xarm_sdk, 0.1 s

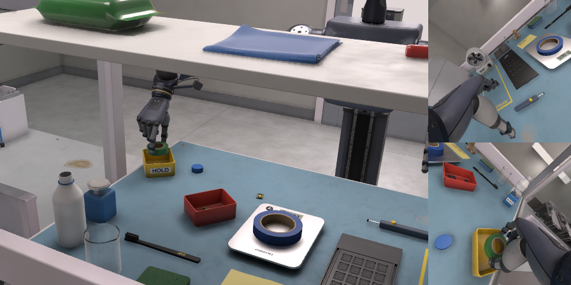R 616 -456 77, 0 0 -100, 99 10 0, 36, tips 15 13 124, 15 82 125, 6 45 63, -10 42 56, -22 42 51. L 586 260 193, 0 0 -100, -100 0 0, 96, tips 15 12 123, 21 -106 124, 4 -106 125, -13 -107 122, -28 -104 102. Camera 1712 274 656, -82 -41 -40, -46 89 3
right.set_servo_cartesian([616.0, -455.6, 77.4, -180.0, -0.1, 95.9])
right.set_gripper_position(319)
right.move_thumb(15.1, 12.6, 124.4)
right.move_index(15.3, 82.5, 125.2)
right.move_middle(6.3, 44.8, 62.7)
right.move_ring(-9.8, 42.2, 56.0)
right.move_little(-22.1, 42.1, 50.5)
left.set_servo_cartesian([585.8, 259.7, 192.8, 180.0, 0.0, -90.0])
left.set_gripper_position(850)
left.move_thumb(15.1, 12.0, 123.1)
left.move_index(21.1, -105.6, 124.2)
left.move_middle(4.0, -106.2, 125.3)
left.move_ring(-12.5, -106.9, 121.5)
left.move_little(-28.1, -104.4, 102.2)

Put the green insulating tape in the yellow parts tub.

right.set_servo_cartesian([614.9, -454.9, 75.2, -179.9, 0.0, 95.9])
right.set_gripper_position(184)
right.move_thumb(16.1, 25.6, 123.5)
right.move_index(16.3, 68.5, 123.5)
right.move_middle(6.3, 44.9, 62.6)
right.move_ring(-10.6, 43.0, 56.0)
right.move_little(-21.8, 42.1, 50.4)
left.set_servo_cartesian([585.8, 259.7, 192.9, 180.0, 0.0, -90.0])
